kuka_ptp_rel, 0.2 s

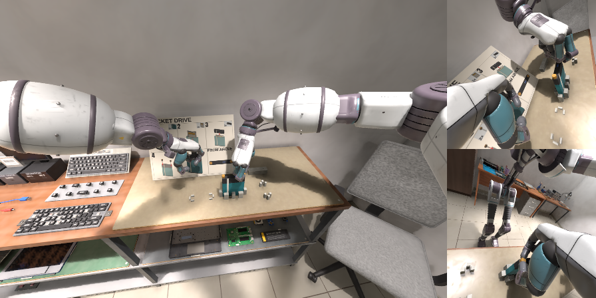R joints 122 53 -109 103 129 -78 -94, 588 -207 131, 0 -2 -100, -72 70 -1, 0, tips 23 44 132, 27 71 134, 9 56 79. L joints 137 34 -126 112 -99 29 -149, 676 -10 144, 0 0 -100, -60 80 0, 13, tips 24 -34 133, 26 -82 135, 9 -54 93. Torso joints 472. Camera 204 -23 587, 77 -21 -61, -26 -97 0

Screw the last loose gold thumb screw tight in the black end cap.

R: PTP_REL {A1 1.75, A2 5.09, A3 -2.09, A4 4.69, A5 -2.86, A6 13.24, A7 18.38}
L: PTP_REL {A1 -0.08, A2 0.03, A3 -0.04, A4 -0.06, A5 0.07, A6 -0.08, A7 -0.13}
L: GRIP(13.3)
